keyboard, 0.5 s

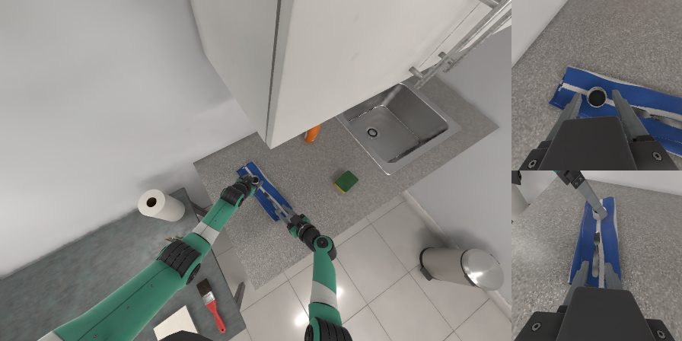R 108 789 125, -45 66 60, 80 0 60, 28. L -5 785 262, 30 80 52, 87 0 -49, 56. Base. Head 19 69. Camera 984, 0 93 36, 100 0 0

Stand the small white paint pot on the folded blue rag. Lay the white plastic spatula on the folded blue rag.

R> d18 r56 s25 e19 L> a17 r57 s30 i7 l4
